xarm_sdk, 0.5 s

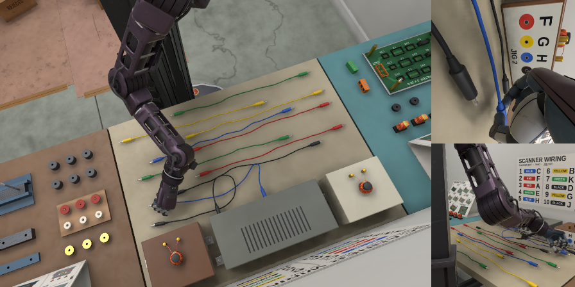R 44 -548 16, -63 -28 -72, 41 -91 0, 2, tips 15 27 90, 15 48 92, 6 37 57, -8 35 50, -18 34 45. Base. Camera 299 -653 965, -12 34 -93, 98 21 -5
arm.set_servo_cartesian([44.3, -547.9, 16.4, 179.9, 43.6, 24.2])
arm.set_gripper_position(26)
arm.move_thumb(15.0, 27.4, 90.1)
arm.move_index(15.3, 48.3, 91.9)
arm.move_middle(5.6, 36.8, 56.6)
arm.move_ring(-8.1, 34.9, 50.1)
arm.move_little(-17.8, 33.7, 45.1)
base.move(0.0, 0.0, 0.0)

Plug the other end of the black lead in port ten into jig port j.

arm.set_servo_cartesian([18.7, -536.1, 15.5, 179.7, 44.0, 18.6])
arm.set_gripper_position(0)
arm.move_thumb(15.3, 29.9, 89.0)
arm.move_index(16.3, 45.4, 90.4)
arm.move_middle(5.6, 36.8, 56.8)
arm.move_ring(-8.2, 34.9, 50.3)
arm.move_little(-17.4, 33.7, 44.6)
base.move(0.1, 0.2, 0.0)
